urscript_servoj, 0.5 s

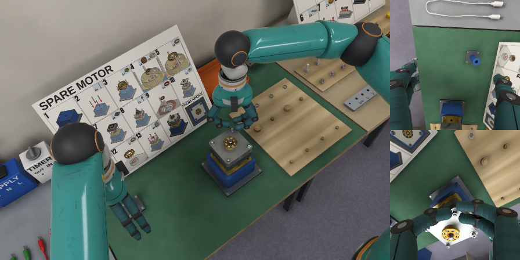R joints 120 53 -65 83 103 -101 -163, 552 -92 127, -5 9 -99, -73 -68 -2, 7, tips 0 -13 129, 12 10 129, -12 13 131. L joints 132 64 -83 73 -73 101 25, 596 225 172, 0 0 -100, 97 -25 0, 126, tips 0 76 146, 12 -74 147, -12 -74 147. Torso joints 356. Base. Camera 277 262 778, 44 -36 -82, -75 -65 -11
servoj([2.0995, 0.9182, -1.1357, 1.4566, 1.7932, -1.7543, -2.8406]) # right
rq_move(241) # right
set_thumb([0.000, -0.013, 0.129]) # right
set_index([0.012, 0.010, 0.129]) # right
set_middle([-0.012, 0.013, 0.131]) # right
servoj([2.3100, 1.1158, -1.4438, 1.2826, -1.2704, 1.7567, 0.4382]) # left
rq_move(0) # left
set_thumb([0.000, 0.076, 0.146]) # left
set_index([0.012, -0.074, 0.147]) # left
set_middle([-0.012, -0.074, 0.147]) # left
set_torso([0.356])
set_base([0.000, 0.000, 0.0000])

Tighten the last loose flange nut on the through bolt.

servoj([2.0991, 0.9203, -1.1352, 1.4633, 1.7937, -1.7530, -2.8320]) # right
rq_move(255) # right
set_thumb([0.000, -0.008, 0.129]) # right
set_index([0.012, 0.007, 0.130]) # right
set_middle([-0.012, 0.008, 0.130]) # right
rq_move(1) # left
